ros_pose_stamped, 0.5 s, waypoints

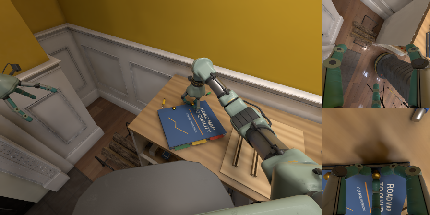R 582 -258 24, 0 -1 -100, -44 -90 1, 25, tips 0 -21 132, 18 10 132, -18 10 132. L 577 448 166, 11 -41 -91, 29 -86 42, 142, tips 0 82 147, 71 -41 147, -71 -41 147. Base. Head -9 49. Camera 104 -10 586, 65 -10 -75, -15 -99 0
right_pose: {position: {x: 0.5817, y: -0.2579, z: 0.0244}, orientation: {x: 0.974, y: -0.228, z: 0.000, w: 0.003}}
right_gripper: {position: 0.0253}
right_thumb: {thumb_x: 0.0000, thumb_y: -0.0208, thumb_z: 0.1324}
right_index: {index_x: 0.0182, index_y: 0.0100, index_z: 0.1325}
right_middle: {middle_x: -0.0179, middle_y: 0.0100, middle_z: 0.1324}
left_pose: {position: {x: 0.5766, y: 0.4483, z: 0.1660}, orientation: {x: 0.964, y: 0.156, z: 0.024, w: 0.215}}
left_gripper: {position: 0.1421}
left_thumb: {thumb_x: 0.0000, thumb_y: 0.0815, thumb_z: 0.1470}
left_index: {index_x: 0.0709, index_y: -0.0410, index_z: 0.1468}
left_middle: {middle_x: -0.0708, middle_y: -0.0412, middle_z: 0.1469}
base: {forward: 0.0000, left: 0.0000, turn_left: 0.000}
head: {pan: -0.148, tilt: 0.850}

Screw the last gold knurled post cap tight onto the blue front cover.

right_pose: {position: {x: 0.5817, y: -0.2579, z: 0.0264}, orientation: {x: 0.893, y: -0.450, z: 0.000, w: 0.001}}
right_gripper: {position: 0.0095}
right_thumb: {thumb_x: 0.0000, thumb_y: -0.0128, thumb_z: 0.1301}
right_index: {index_x: 0.0088, index_y: 0.0052, index_z: 0.1286}
right_middle: {middle_x: -0.0089, middle_y: 0.0052, middle_z: 0.1285}
left_pose: {position: {x: 0.5767, y: 0.4476, z: 0.1662}, orientation: {x: 0.964, y: 0.156, z: 0.024, w: 0.215}}
left_thumb: {thumb_x: 0.0000, thumb_y: 0.0816, thumb_z: 0.1469}
left_index: {index_x: 0.0712, index_y: -0.0413, index_z: 0.1470}
left_middle: {middle_x: -0.0707, middle_y: -0.0412, middle_z: 0.1470}
base: {forward: 0.0001, left: 0.0002, turn_left: 0.001}
